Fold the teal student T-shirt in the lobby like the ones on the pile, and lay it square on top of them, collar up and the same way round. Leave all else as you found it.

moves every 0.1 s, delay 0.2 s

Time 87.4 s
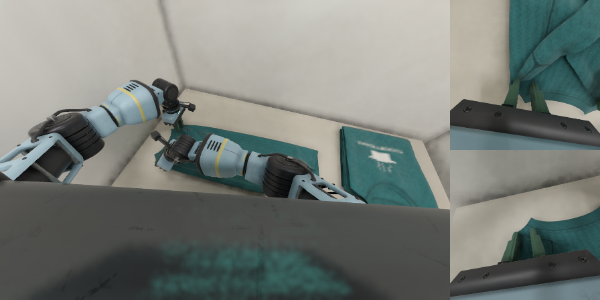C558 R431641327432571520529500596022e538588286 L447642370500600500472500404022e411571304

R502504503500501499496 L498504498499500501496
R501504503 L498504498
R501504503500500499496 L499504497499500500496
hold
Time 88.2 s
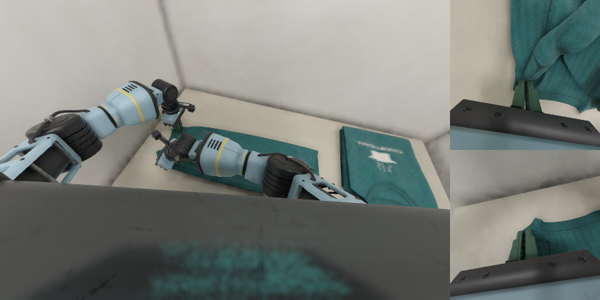C558 R431641329432570520528500596005e538588286 L447642369500600500472500404004e410571303

hold
hold
R502503502
hold
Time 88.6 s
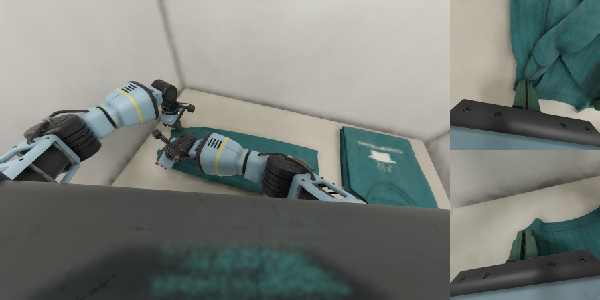C558 R431641329432570520528500596005e537588286 L446643369500600500472500404002e409571303

R501504502
hold
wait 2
R504499500 L502499498
R508494500 L505494497
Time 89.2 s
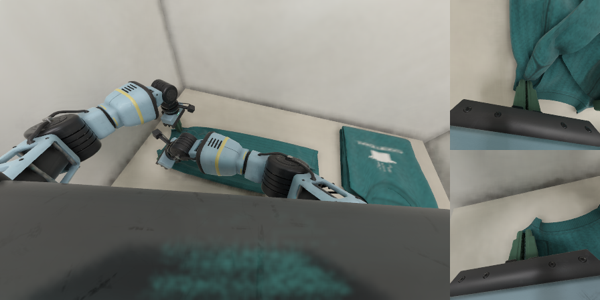C558 R431641329432570520529500596005e537588286 L446642368500600500472500404002e409571303

R510489499 L508488498500500501500
R511485498 L510484498
R513484496 L512483497
R514484495500500499500 L513483497
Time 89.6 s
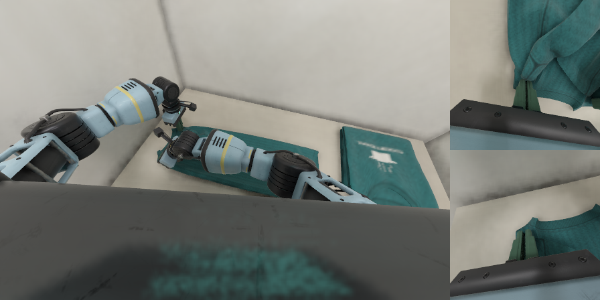C558 R436636329433571521529499596005e544587288 L450638367499600500472500404002e409570303

R516483496 L515482497
R517481495 L517482495
R519481494 L519482495
R519482494 L520481495
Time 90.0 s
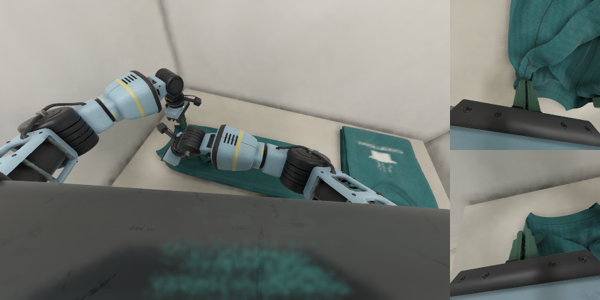C558 R443629326433571521529499596005e553586291 L456630366499600500472500404002e410567304

R519482495 L520481495
R519482495 L520481495
R519482495 L519481495
R519482495 L517482495500500501500
